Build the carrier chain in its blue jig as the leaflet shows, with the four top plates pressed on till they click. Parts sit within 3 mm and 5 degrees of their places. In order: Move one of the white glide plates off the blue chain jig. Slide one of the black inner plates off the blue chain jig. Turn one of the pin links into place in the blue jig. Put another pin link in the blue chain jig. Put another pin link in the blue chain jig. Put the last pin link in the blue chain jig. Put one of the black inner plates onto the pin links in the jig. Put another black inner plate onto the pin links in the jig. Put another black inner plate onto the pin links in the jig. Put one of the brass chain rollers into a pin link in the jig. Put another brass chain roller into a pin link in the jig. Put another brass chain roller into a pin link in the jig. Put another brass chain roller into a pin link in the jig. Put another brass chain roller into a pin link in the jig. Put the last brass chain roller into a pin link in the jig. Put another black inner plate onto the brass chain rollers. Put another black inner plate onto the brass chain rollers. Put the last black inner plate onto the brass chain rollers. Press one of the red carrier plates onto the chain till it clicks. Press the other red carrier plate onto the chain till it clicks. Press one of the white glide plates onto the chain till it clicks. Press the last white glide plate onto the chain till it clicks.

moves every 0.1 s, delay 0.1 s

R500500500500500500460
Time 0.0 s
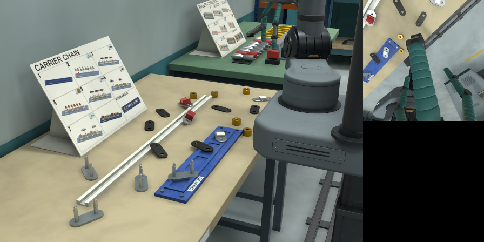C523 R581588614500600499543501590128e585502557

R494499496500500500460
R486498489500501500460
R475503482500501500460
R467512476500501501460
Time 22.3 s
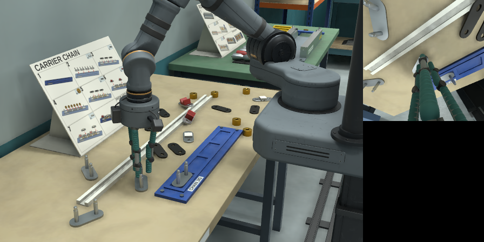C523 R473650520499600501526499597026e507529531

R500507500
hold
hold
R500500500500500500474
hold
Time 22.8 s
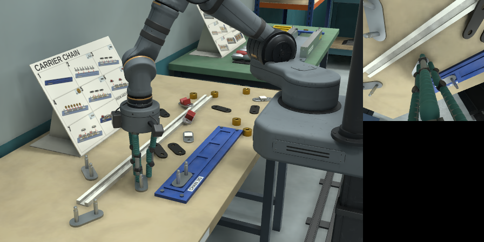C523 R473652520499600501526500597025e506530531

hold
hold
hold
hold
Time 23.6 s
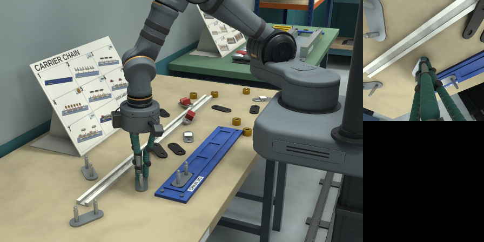C523 R473652520499600501526499597009e506530530

R500497500
R502486501499503500500
R505473503499506500500
R517465509500509500500
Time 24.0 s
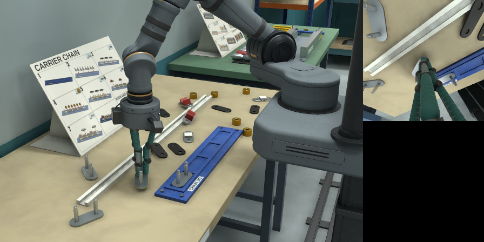C523 R474646521499600500530500595009e510526532

R529464515500511499500
R538471521500513499500
R544481525500514499500
R547491526500513499500
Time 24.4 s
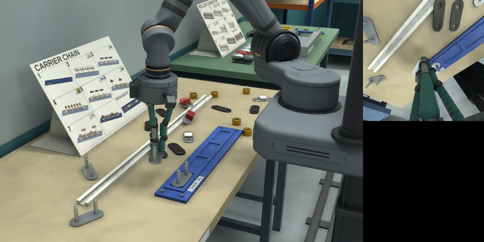C523 R492633530498600500549501587009e526515539

R547499526500513498500
R545509525500513498500e525497513
R540517523499513499500e518502512
R530521517499511499500e506508507
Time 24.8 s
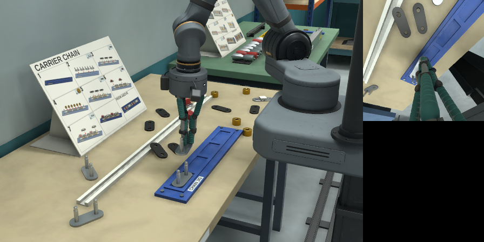C523 R509637539499600500563500577009e538512545

R519523510500508499500e500512502
R509520505500506499500
R504513502500504500500
R501506501
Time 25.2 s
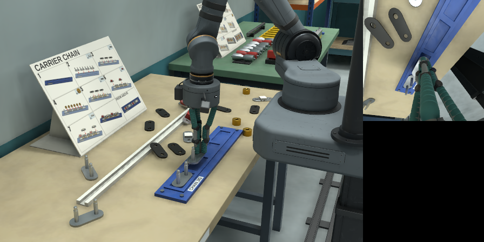C523 R514645542500600500571500571009e536517546

hold
hold
hold
R501500499
R501502498
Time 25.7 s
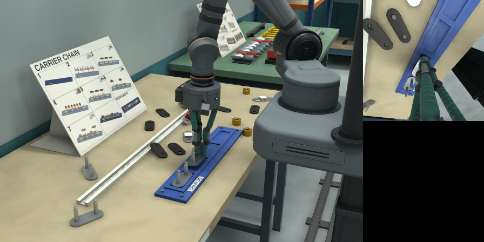C523 R514646542500600500571500571009e536518546

R501504498
R500505499
R500505499
R500504500
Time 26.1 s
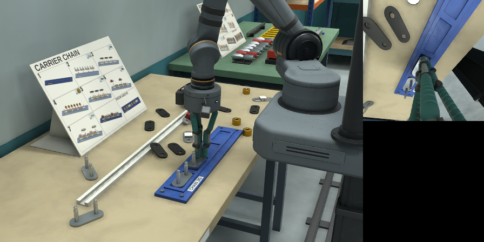C523 R514648541500600500571500571009e534519545

R500504500
R500504500
R500504500
R500500500500500500500
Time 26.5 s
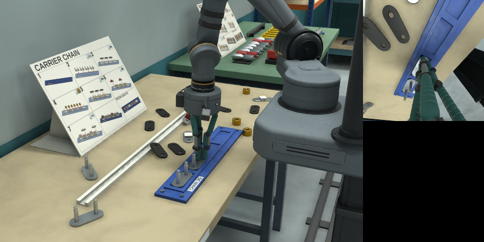C523 R514649541500600500571500571009e533520545

hold
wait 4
R500500500500500500517
R500500499
hold
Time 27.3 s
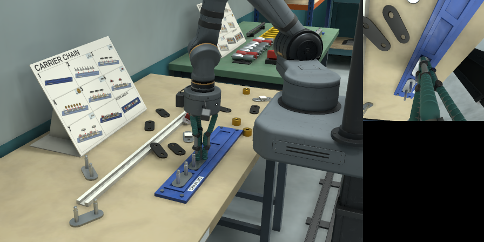C523 R514649541500600500571500571012e533520545

hold
hold
R500492500
R500479500
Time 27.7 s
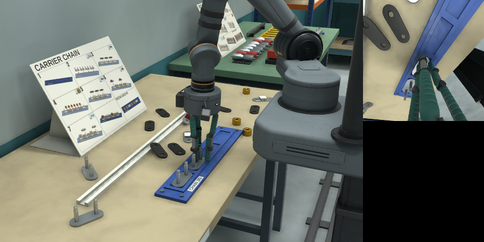C523 R514649541500600500571500571026e534519545

R493468499
R482464498
R468470496500500499500
R456481495
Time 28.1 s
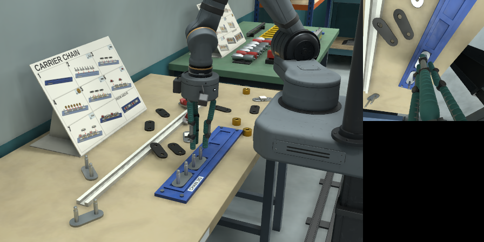C523 R507634540499600500571501571026e540512547

R449490494500501499500
R446495494
R446497494
R447499494
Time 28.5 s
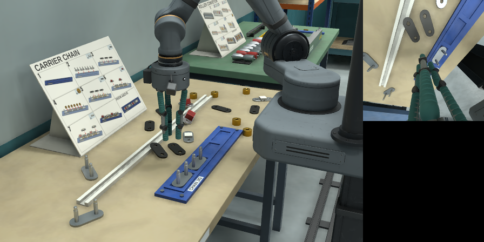C523 R488631538501600499571500570026e525516545

R447500493
R447502493
R447503494
R448505494
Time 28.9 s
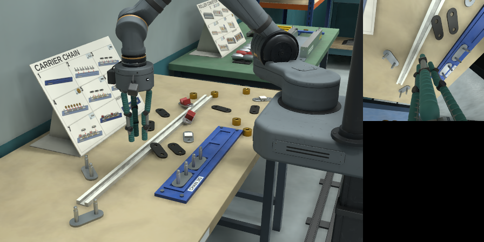C523 R465631536501600499571499570026e508524542

R449507494500501501500
R451510494
R458512496
R467513496501500501500
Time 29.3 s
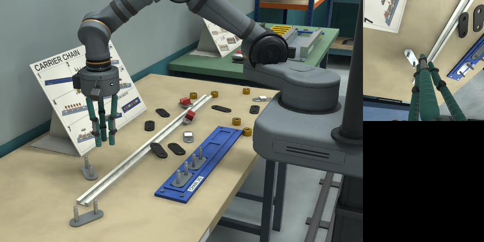C523 R441635533502600499572499569026e492535538

R478512498
R488511499
R495508500
Re503505502
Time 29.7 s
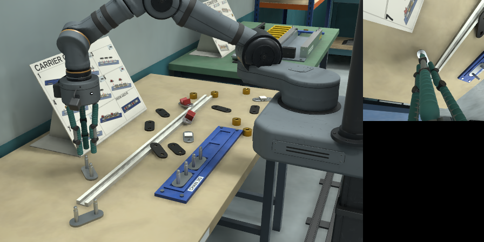C523 R435640533502600500572499569026e486541537

hold
hold
R500502500
R500510501
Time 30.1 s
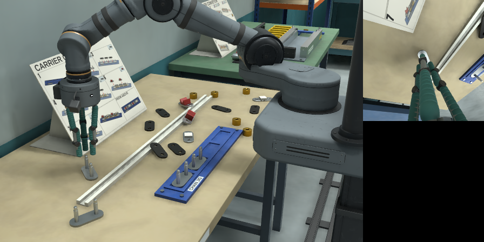C523 R435640533501600500572499569026e487542537

R500518503500500501500
R500520503
R500518502
R500516501
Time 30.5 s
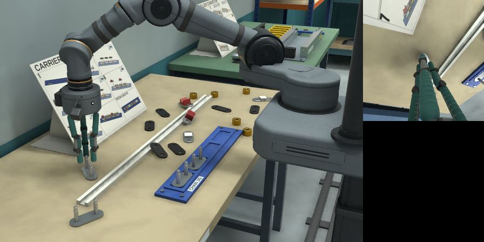C523 R435647534500600500572500569026e486546538

R500512500
R500507500
hold
hold
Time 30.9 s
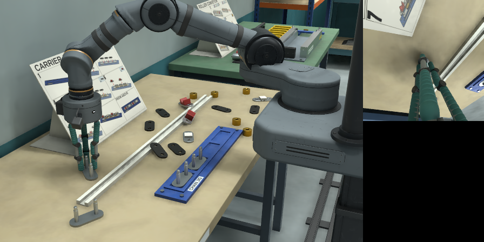C523 R435651534500600500572500569026e485548538

hold
R500500500501500500474
hold
hold
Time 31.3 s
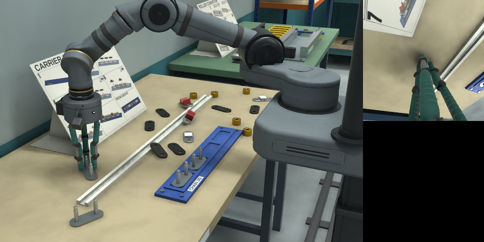C523 R435651534500600501572499569019e485548537

hold
hold
hold
hold
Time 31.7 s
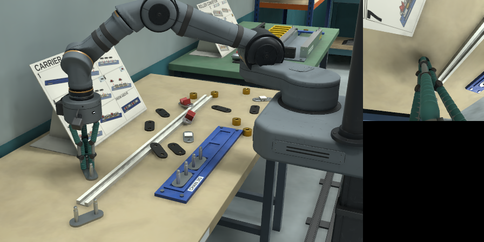C523 R435651534500600501572499569009e485548537

hold
hold
hold
R502493501500501500500
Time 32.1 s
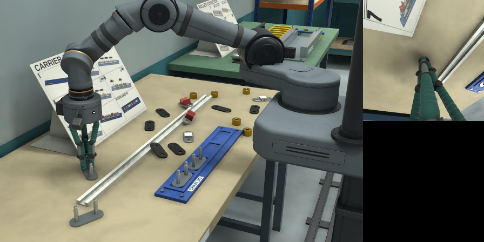C523 R435651534500600501572499569009e485548537

R507482502500504500500
R518475506500507500500
R533474511499511500500
R543477515499513500500
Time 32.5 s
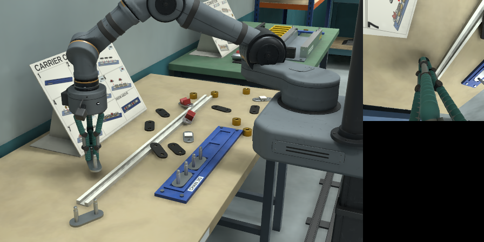C523 R445641537499600501580501560009e493539540

R548482517499513499500
R549486517500512498500
R549488517500512498500
R549490517499512498500
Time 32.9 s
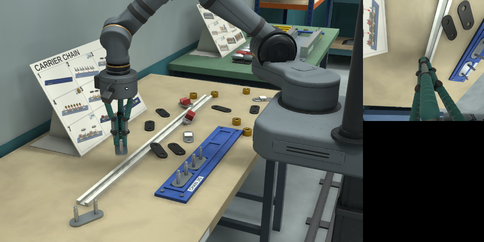C523 R463636543499600501589500546009e510526546

R550492518499512499500
R550493518500512499500
R550494517500512499500
R550496517499512498500
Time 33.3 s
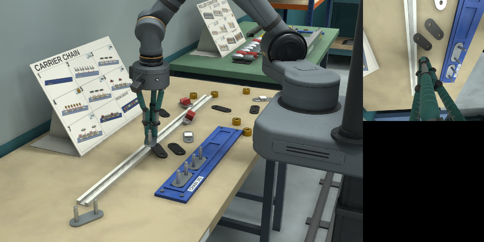C523 R485633551499600501596501529009e527517552

R550499518499512498500
R550502518499512499500
R550504518500512499500
R548507517500512499500
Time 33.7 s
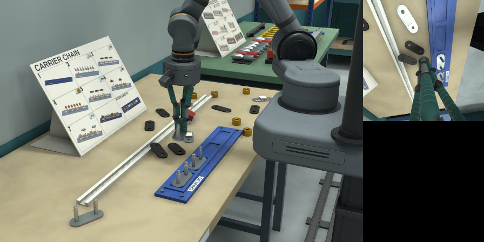C523 R507634558499600500599501512009e542513556

R545512516500511499500
R537517513500510499500
R527520509500510499500
R516519506500508500500
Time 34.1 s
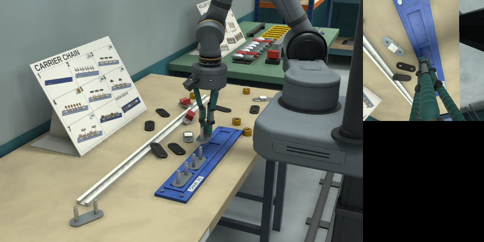C523 R523641563500600500600500496009e547513559

R507515503500505500500
R502509501
R500504500
hold
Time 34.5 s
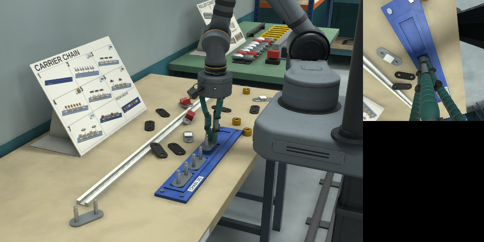C523 R525646564500600500600500491009e544516560

hold
hold
R501501499499499500500
R501503498499497500500e508506498
R500504499
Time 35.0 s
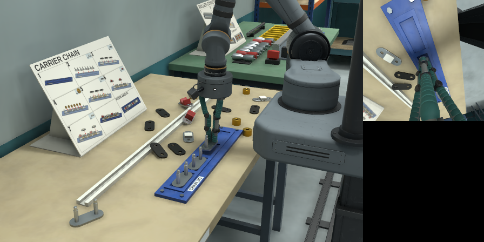C523 R525646564500600500600500493009e545517560

R501504499
R499505500
R499506500
R500505500
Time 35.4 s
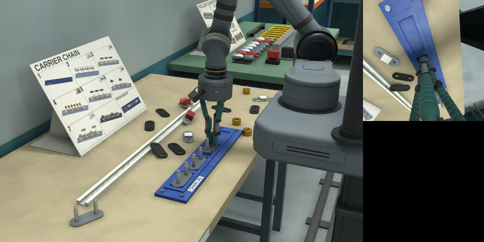C523 R525648563500600500600500494009e544519560

R501499500
hold
hold
R500500500
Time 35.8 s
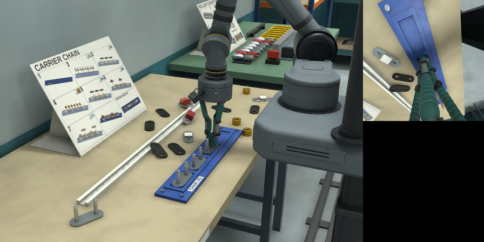C523 R525648563500600500600500494009e544519560

hold
hold
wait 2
R499501499
hold
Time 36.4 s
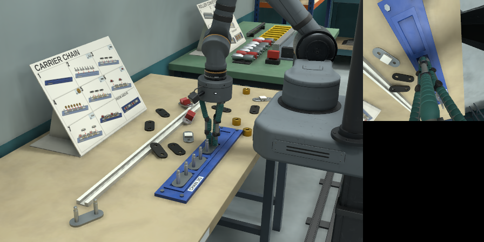C523 R525648563500600500600500494009e544519560

R499501500
R500501500
R500502499
R500502499
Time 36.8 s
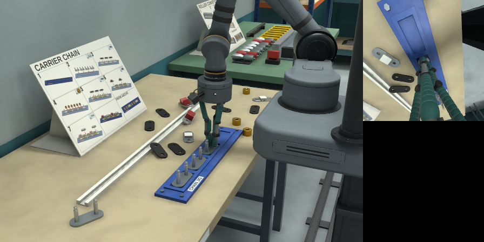C523 R525649563500600500600500494009e544520560

R500500500
hold
hold
hold
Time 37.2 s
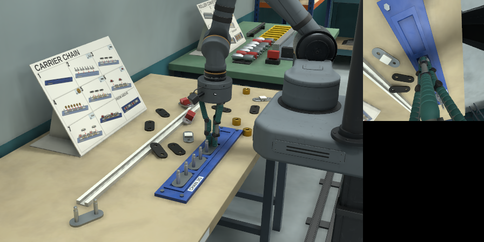C523 R525649563500600500600500494009e544520560

hold
hold
R500500500500500500517
R500500499
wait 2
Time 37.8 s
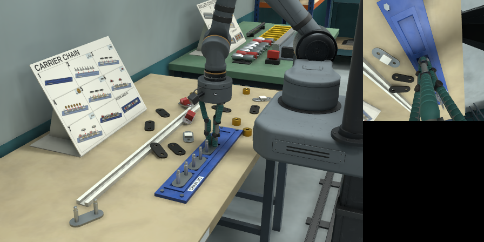C523 R525649563500600500600500494016e544520560

hold
hold
R500499500
R500489500
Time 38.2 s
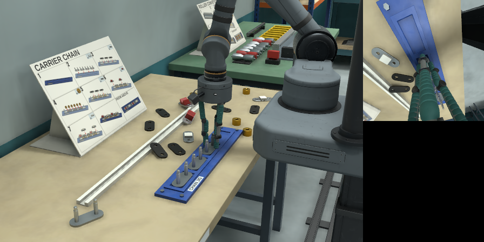C523 R525648563500600500600500494026e544520560

R499477500
R494468493500497500500
R487466484500494500500
R477474472501492499500
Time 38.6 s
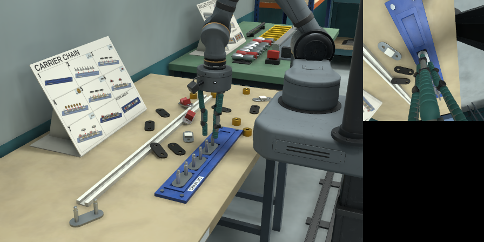C523 R521635559499600500600501499026e551512557

R469485463500491499500
R466492459500491499500
R466494459500491500500
R467496459500491500500
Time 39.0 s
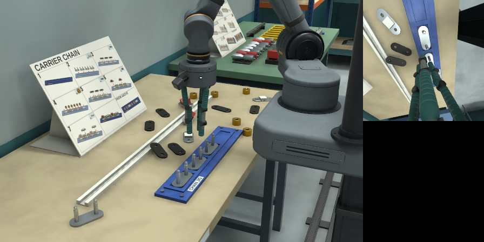C523 R506631542500600501599500513026e544512549

R467497459499491500500
R466498459499491500500
R466499459500492501500
R466500459500492501500
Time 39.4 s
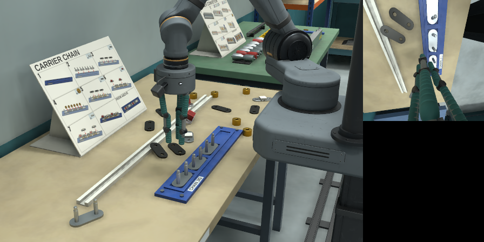C523 R493631527501600501597499524026e531515540

R467500459500491501500
R467501460500491501500e476515476
R466502460499492501500
R467503460499492501500
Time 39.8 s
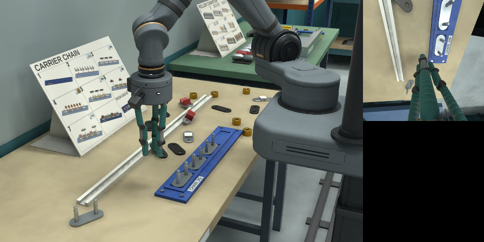C523 R478631510500600501593499536026e519521529

R466503460500491501500
R466505459500491501500
R467506459500491501500
R468507462500491501500
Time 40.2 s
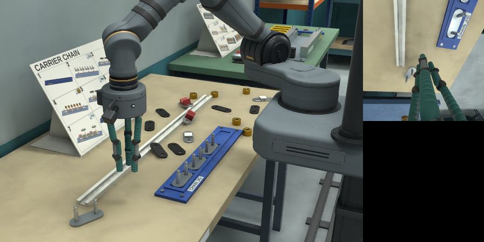C523 R462633490501600501587499550026e506529517

R469508464500492501500
R474510470499493501500
R480512476499494501500
R487511485500495501500
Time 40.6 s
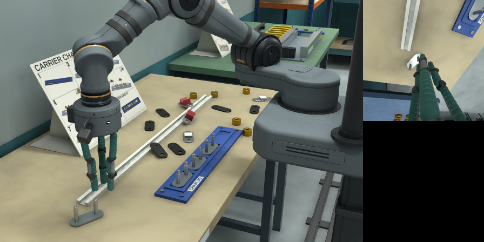C523 R452637479501600501582499558026e496537506

R493509492500496501500
R497506497
hold
hold
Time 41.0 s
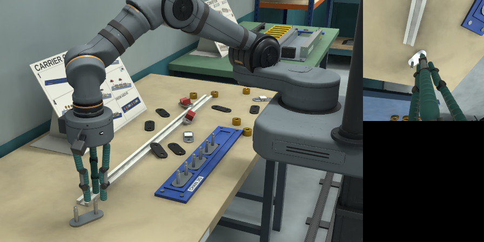C523 R450640477500600501580499560026e494540504

hold
R498509503
R497518506499499500500
R497521505
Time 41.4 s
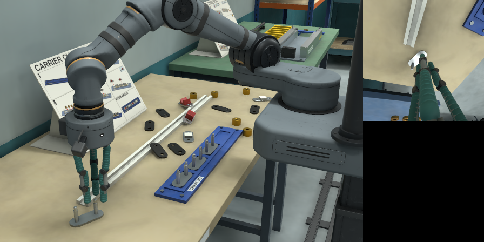C523 R449644478500600501579499561026e493542504

R499519502
R500516499
R501513499
R500507500
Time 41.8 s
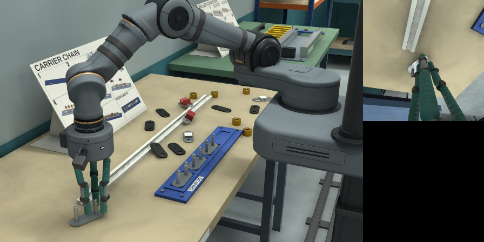C523 R449651478500600500579500561026e491546504

R500502501
hold
hold
R500500500500500500474
